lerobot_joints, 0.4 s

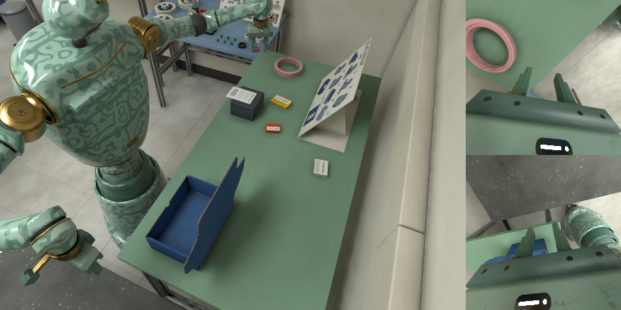R joints 66 78 -47 112 132 -127 -19, 424 -418 973, 1 0 -100, -100 -9 -1, 36. L joints 3 69 36 68 108 -133 -41, 313 719 910, 1 0 -100, -83 -56 0, 45. Torso joints 276. Base. Camera 859 -461 1726, -32 54 -78, 87 50 -1
{"right_j1.pos": 66.3, "right_j2.pos": 77.6, "right_j3.pos": -46.6, "right_j4.pos": 112.0, "right_j5.pos": 132.4, "right_j6.pos": -127.0, "right_j7.pos": -18.6, "right_grip.pos": 33, "left_j1.pos": 3.0, "left_j2.pos": 68.7, "left_j3.pos": 35.6, "left_j4.pos": 67.8, "left_j5.pos": 108.4, "left_j6.pos": -133.4, "left_j7.pos": -41.5, "left_grip.pos": 41, "t1.pos": 276.0, "forward.pos": 0.0, "left.pos": 0.0, "turn_left.pos": 0.0}

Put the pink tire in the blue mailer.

{"right_j1.pos": 66.6, "right_j2.pos": 77.6, "right_j3.pos": -46.6, "right_j4.pos": 112.1, "right_j5.pos": 132.8, "right_j6.pos": -127.3, "right_j7.pos": -18.3, "right_grip.pos": 33, "left_j1.pos": 6.8, "left_j2.pos": 69.1, "left_j3.pos": 34.5, "left_j4.pos": 62.2, "left_j5.pos": 104.6, "left_j6.pos": -132.5, "left_j7.pos": -48.6, "left_grip.pos": 41, "t1.pos": 274.5, "forward.pos": 0.1, "left.pos": 0.0, "turn_left.pos": 0.0}
